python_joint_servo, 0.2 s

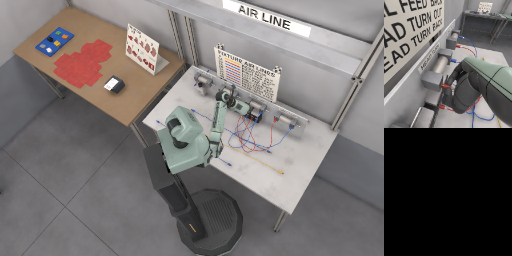R joints -56 24 90 -38 -101 113, 531 423 184, 34 36 -87, 53 -84 -14, 0, tips 22 42 129, 25 67 131, 8 55 75, -13 52 67. Torso joints 805. Base. Camera 40 -617 1925, 4 51 -86, 93 -33 -15
arm.servo_j([-0.977, 0.421, 1.579, -0.668, -1.767, 1.971])
arm.gripper.move(0.000)
arm.move_thumb(0.022, 0.042, 0.129)
arm.move_index(0.025, 0.067, 0.131)
arm.move_middle(0.008, 0.055, 0.075)
arm.move_ring(-0.013, 0.052, 0.067)
torso.move(0.805)
base.move(0.000, 0.000, 0.000)

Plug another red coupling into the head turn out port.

arm.servo_j([-0.972, 0.433, 1.557, -0.664, -1.756, 1.975])
arm.move_thumb(0.028, 0.066, 0.115)
arm.move_index(0.030, 0.044, 0.115)
arm.move_middle(0.008, 0.054, 0.075)
arm.move_ring(-0.013, 0.052, 0.068)
